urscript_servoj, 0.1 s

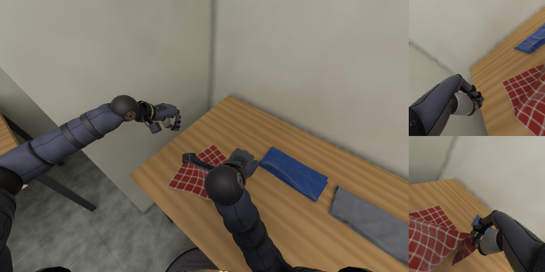R joints 5 -5 -44 134 -52 -115 42, 385 -97 192, 15 -9 -98, 83 -53 17, 0, tips 16 41 123, 24 55 125, 6 55 124, -10 43 56, -22 42 51. L joints 56 46 -63 105 60 -51 10, 571 114 192, 13 -12 -98, -71 68 -17, 0, tips 15 -43 124, 23 -50 126, 6 -50 125, -10 -43 57, -22 -42 52. Torso joints 763. Base. Head 0 50. Camera 127 0 670, 64 0 -77, 0 -100 0
servoj([0.0815, -0.0829, -0.7727, 2.3461, -0.9098, -2.0091, 0.7414]) # right
rq_move(255) # right
set_thumb([0.016, 0.041, 0.123]) # right
set_index([0.024, 0.055, 0.125]) # right
set_middle([0.006, 0.055, 0.124]) # right
set_ring([-0.010, 0.043, 0.056]) # right
set_little([-0.022, 0.042, 0.051]) # right
servoj([0.9767, 0.8023, -1.0909, 1.8265, 1.0554, -0.8822, 0.1830]) # left
rq_move(255) # left
set_thumb([0.015, -0.043, 0.124]) # left
set_index([0.023, -0.050, 0.126]) # left
set_middle([0.006, -0.050, 0.125]) # left
set_ring([-0.010, -0.043, 0.057]) # left
set_little([-0.022, -0.042, 0.052]) # left
set_torso([0.763])
set_base([0.000, 0.000, 0.0000])
set_head([0.0005, 0.8724])

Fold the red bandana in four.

set_thumb([0.017, 0.049, 0.120]) # right
set_index([0.023, 0.051, 0.123]) # right
set_middle([0.005, 0.052, 0.123]) # right
set_little([-0.021, 0.041, 0.051]) # right
set_thumb([0.016, -0.054, 0.120]) # left
set_index([0.022, -0.044, 0.123]) # left
set_middle([0.005, -0.045, 0.122]) # left
set_little([-0.021, -0.042, 0.051]) # left
set_base([0.000, 0.000, 0.0002])
set_head([0.0004, 0.8752])
